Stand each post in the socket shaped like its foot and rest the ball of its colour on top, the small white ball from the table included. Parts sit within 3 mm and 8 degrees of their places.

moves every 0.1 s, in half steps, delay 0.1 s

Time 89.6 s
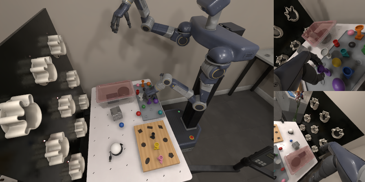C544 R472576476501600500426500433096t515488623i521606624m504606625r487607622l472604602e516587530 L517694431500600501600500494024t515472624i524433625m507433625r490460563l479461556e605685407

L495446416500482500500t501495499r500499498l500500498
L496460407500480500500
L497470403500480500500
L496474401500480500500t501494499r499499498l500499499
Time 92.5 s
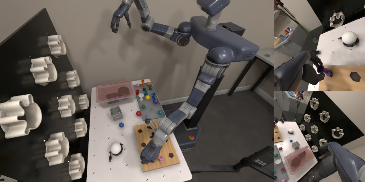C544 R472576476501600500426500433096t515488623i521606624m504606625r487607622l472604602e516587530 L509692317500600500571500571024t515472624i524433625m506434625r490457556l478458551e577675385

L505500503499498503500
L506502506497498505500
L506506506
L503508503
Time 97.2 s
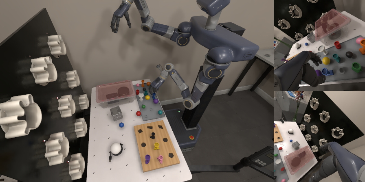C544 R472576476501600500426500433096t515488623i521606624m504606625r487607622l472604602e516587530 L528695449500600500586500551039t515480624i524426625m506426625r490460566l478461560e593684410

hold
hold
L502518499t501497500i500501500m501501500
L502538499t501493499i499503500m500503500r500500498l501499498
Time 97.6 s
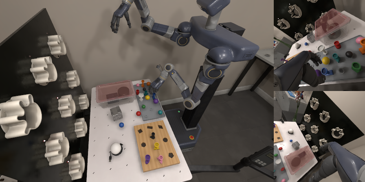C544 R472576476501600500426500433096t515488623i521606624m504606625r487607622l472604602e516587530 L528696449500600501586500551039t515480624i524426625m506426625r490460566l478461560e593684409

L503536497t501500500i500500501m500500501r500500501l501500500
L501522497t500502500i500499500m500499500r500500501
L502510499l500500501
hold
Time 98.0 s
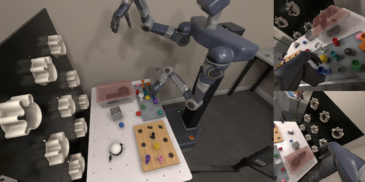C544 R472576476501600500426500433096t515488623i521606624m504606625r487607622l472604602e516587530 L528702449500600501586500551037t515479624i524427625m506427625r490460566l479461559e597684408

L502500499
hold
Lt500496500i500503500m500504500
Li500510500m500510500
Lt500496500m500504500
Lt500497500i500504500m500505500
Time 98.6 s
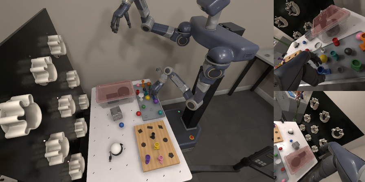C544 R472576476501600500426500433096t515488623i521606624m504606625r487607622l472604602e516587530 L528703449500600501586500551031t515477624i524430625m506431625r490460566l479461560e598684408

Lt500497500i500502500
Lt500497500m500503500
Lt500496500
Lt500499500
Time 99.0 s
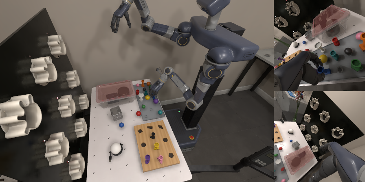C544 R472576476501600500426500433096t515488623i521606624m504606625r487607622l472604602e516587530 L528703449500600501586500551023t515473624i524436625m506436625r490460566l479461560e598684408

Lt500495499i499503499m500503499r500500498l500500498
Lt500493498i499504499m500504499r500500497
L502496499r500500497l501500497
L502476499t500492498i500505499m500504499r500500497
L503452497500498500500r500500497l501499497
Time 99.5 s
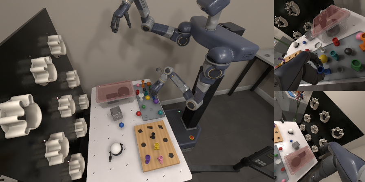C544 R472576476501600500426500433096t515488623i521606624m504606625r487607622l472604602e516587530 L528702449500600501586500551021t515472624i524436625m506437625r490460564l479461557e597684408

L499434484500492500500r500500497
L493428464500484500500i499504499r500500497l500500498
L491446444500474500500r500500497l500500498e486496523
L490470428500468500500e516502533
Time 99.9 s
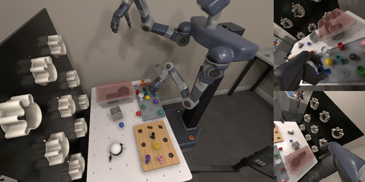C544 R472576476501600500426500433096t515488623i521606624m504606625r487607622l472604602e516587530 L527690445499600501583500556020t515472624i524437625m506437625r490460560l479460554e590683410

L491484417499464498500r500499498l500499498e523502535
L490490407498458501500e514500533
L488492401498452501500e504498528
L487496397500450500500t501493498m500504498r499499499l500499499e491496524
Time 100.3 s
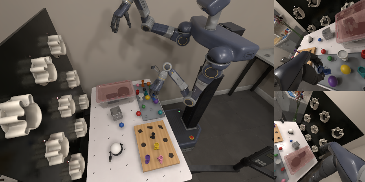C544 R472576476501600500426500433096t515488623i521606624m504606625r487607622l472604602e516587530 L524685428500600501564500577020t515472624i524437625m506437625r491459557l479459552e594683417

L485498398500448500500e479494519
L485502398498448501500
L486504400498448501500r500498499
L486506400498450501500
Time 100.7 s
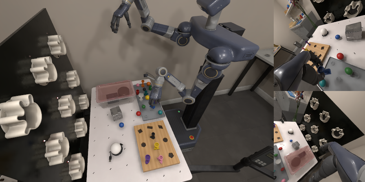C544 R472576476501600500426500433096t515488623i521606624m504606625r487607622l472604602e516587530 L521685406500600501531499595020t515472624i524437625m506437625r490459557l478458551e590682421

L486510400498452501500
L486514400498454501500
L487520410498462501500
L491528430498470501500
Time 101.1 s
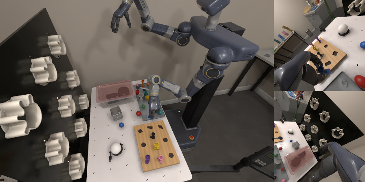C544 R472576476501600500426500433096t515488623i521606624m504606625r487607622l472604602e516587531 L517687384500600500495500600020t515472624i524437625m506437625r490457556l478458551e580679422

L497532455499482503500
L500530481501492502500
L501522496
L500512500
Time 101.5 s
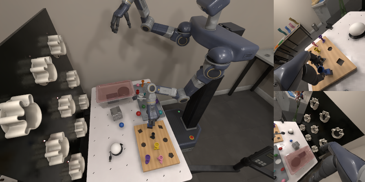C544 R472576476501600500426500433096t515488623i521606624m504606625r487607622l472604602e516587531 L516694374500600500480499598020t515472624i524437625m506437625r490457556l478458551e577679421

L503506501
L503502501
hold
hold
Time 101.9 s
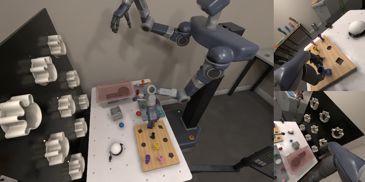C544 R472576476501600500426500433096t515488623i521606624m504606625r487607622l472604602e516587531 L516696374499600500480500598020t515472624i524437625m506437625r490457556l478458551e578679420

hold
L502500499496502501500
L504502501495506504500
L506506500495506506500
L504508499
